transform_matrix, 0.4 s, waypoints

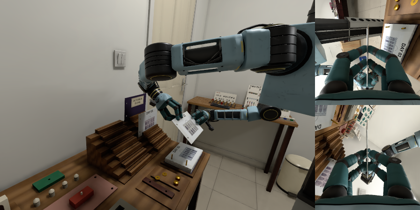R 375 114 180, -29 95 11, -54 -26 80, 6, tips 19 -11 131, 19 12 131, -19 13 131, -19 -12 131. L 367 231 212, -74 -35 -57, 52 24 -82, 0, tips 19 5 129, 19 -6 130, -19 -6 130, -19 5 130. Base. Camera -101 684 454, 78 -56 -28, -56 -83 8
right matrix: -0.789 -0.542 -0.288 0.375 -0.170 -0.258 0.951 0.114 -0.590 0.800 0.111 0.180; gripper: 0.006; thumb: 0.019 -0.011 0.131; index: 0.019 0.012 0.131; middle: -0.019 0.013 0.131; ring: -0.019 -0.012 0.131
left matrix: -0.429 0.517 -0.741 0.367 0.904 0.243 -0.353 0.231 -0.002 -0.821 -0.571 0.212; gripper: 0.000; thumb: 0.019 0.005 0.129; index: 0.019 -0.006 0.130; middle: -0.019 -0.006 0.130; ring: -0.019 0.005 0.130
base: 0.000 0.000 0.000

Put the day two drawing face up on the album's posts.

right matrix: -0.789 -0.543 -0.287 0.375 -0.170 -0.257 0.951 0.114 -0.590 0.800 0.111 0.180; gripper: 0.000; thumb: 0.019 -0.007 0.131; index: 0.019 0.006 0.131; middle: -0.019 0.007 0.131; ring: -0.019 -0.004 0.131
left matrix: -0.429 0.517 -0.741 0.367 0.903 0.243 -0.353 0.231 -0.002 -0.821 -0.571 0.212; thumb: 0.019 -0.020 0.112; index: 0.019 0.034 0.093; middle: -0.019 0.034 0.093; ring: -0.019 -0.034 0.095
